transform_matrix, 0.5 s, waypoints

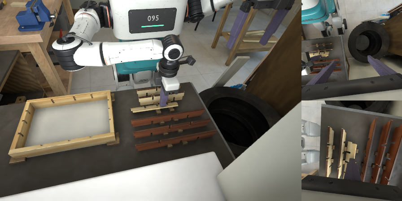R 414 -17 57, 0 0 -100, 100 -4 0, 0. L 404 271 299, 0 0 -100, 0 100 0, 128. Base. Camera 823 -205 576, -63 21 -75, 26 96 5
right matrix: 0.037 0.999 -0.003 0.414 0.999 -0.037 0.000 -0.017 0.000 -0.003 -1.000 0.057; gripper: 0.000
left matrix: -1.000 -0.001 0.001 0.404 -0.001 1.000 -0.001 0.271 -0.001 -0.001 -1.000 0.299; gripper: 0.128
base: 0.000 0.000 0.000

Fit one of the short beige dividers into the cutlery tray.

right matrix: 0.037 0.999 -0.001 0.418 0.999 -0.037 -0.005 -0.016 -0.005 -0.001 -1.000 0.049
left matrix: -1.000 -0.001 0.003 0.404 -0.001 1.000 -0.001 0.271 -0.003 -0.001 -1.000 0.299
